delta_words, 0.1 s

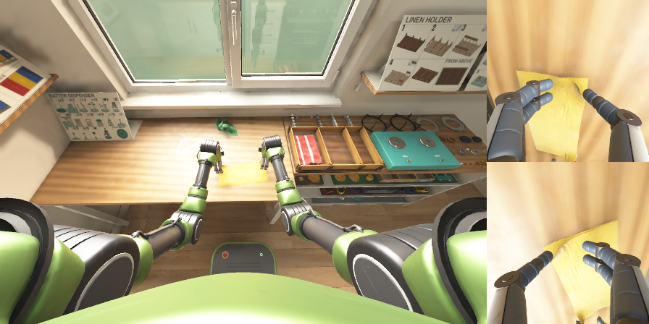R 119 829 504, -8 98 -16, -6 -17 -98, 45, tips 0 -32 145, 12 30 147, -12 30 147. L -136 828 479, 9 98 -16, -6 17 98, 45, tips 0 32 145, 12 -30 147, -12 -30 146. Base. Head 0 58. Camera 1645, 0 85 53, 100 0 0

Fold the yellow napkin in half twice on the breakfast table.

R up 1 away 5 tipaway 5 tipright 1 close 1t500500500i500501500m500500500 L up 1 away 5 tipaway 5 close 1t500500500i500499500m500500500
